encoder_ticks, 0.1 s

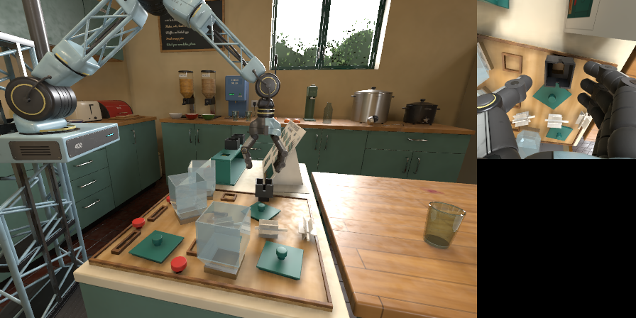R joints -4 43 -7 90 7 47 1, 800 -17 149, 0 0 -100, 99 -12 0, 81, tips 0 -53 175, 30 51 178, 0 51 178, -30 51 178. Torso joints 495. Base. Camera 651 -780 394, 7 96 -28, 100 -7 1
2006,2543,1965,3070,2125,2584,2055,81,0,-53,175,30,51,178,0,51,178,-30,51,178,495,0,0,2048

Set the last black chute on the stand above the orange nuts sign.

2015,2571,1963,3071,2135,2549,2066,82,0,-53,175,30,52,178,0,52,178,-30,52,178,495,0,0,2048
